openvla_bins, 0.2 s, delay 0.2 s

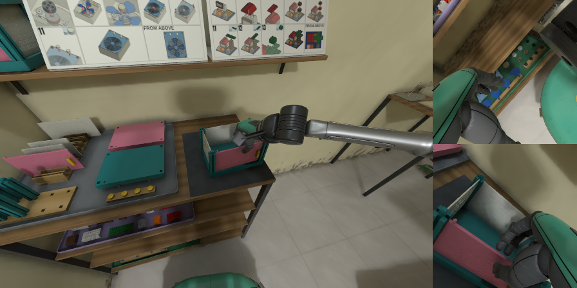R 86 9 499, -5 61 79, -35 -75 56, 17, tips 14 31 125, 23 62 125, 7 63 125, -10 40 66, -21 39 59. L -260 655 488, -8 69 72, 1 72 -69, 96, tips 15 12 123, 21 -106 124, 4 -106 125, -13 -107 122, -28 -104 102. Base. Head -6 36. Camera 1282, 2 -72 -70

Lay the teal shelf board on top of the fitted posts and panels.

114 118 119 125 131 132 44 128 128 128 128 128 128 128 128 128 128 128 128 128 128 128 128 128 128 128 128 128 255 128 128 128 128 128 128 128 128 128 128 128 128 128 128 128 128 128 128 128 128
